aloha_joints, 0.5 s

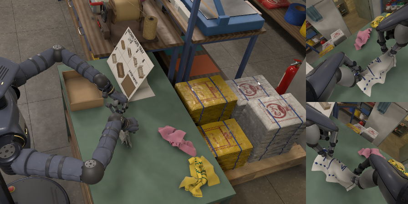R joints 99 36 -103 97 71 -50 64, 609 -68 975, -5 22 -97, 98 20 -1, 0, tips 17 35 125, 21 51 126, 8 50 125, -10 42 56, -22 41 51. L joints 90 34 -91 96 66 -57 61, 611 55 977, -5 -22 -97, -98 21 0, 1, tips 15 -36 124, 26 -50 126, 6 -54 126, -10 -43 56, -22 -42 51. Torso joints 669. Base. Camera 226 -1037 2270, 33 62 -72, 93 -36 11
[1.576, 0.602, -1.590, 1.670, 1.160, -0.997, 1.056, 0.01, 0.015, -0.036, 0.124, 0.026, -0.050, 0.126, 0.006, -0.054, 0.126, -0.010, -0.043, 0.056, -0.022, -0.042, 0.051, 1.729, 0.620, -1.805, 1.686, 1.245, -0.867, 1.110, 0.00, 0.017, 0.035, 0.125, 0.021, 0.051, 0.126, 0.008, 0.050, 0.125, -0.010, 0.042, 0.056, -0.022, 0.041, 0.051, 0.669, 0.000, 0.000, 0.000]

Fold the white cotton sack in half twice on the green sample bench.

[1.549, 0.679, -1.619, 1.889, 1.036, -1.028, 1.227, 0.00, 0.018, -0.060, 0.115, 0.020, -0.037, 0.120, 0.005, -0.041, 0.119, -0.010, -0.043, 0.056, -0.021, -0.042, 0.051, 1.727, 0.693, -1.841, 1.906, 1.090, -0.899, 1.302, 0.00, 0.018, 0.061, 0.115, 0.020, 0.037, 0.120, 0.006, 0.040, 0.119, -0.010, 0.042, 0.056, -0.021, 0.041, 0.051, 0.667, 0.000, 0.000, 0.000]
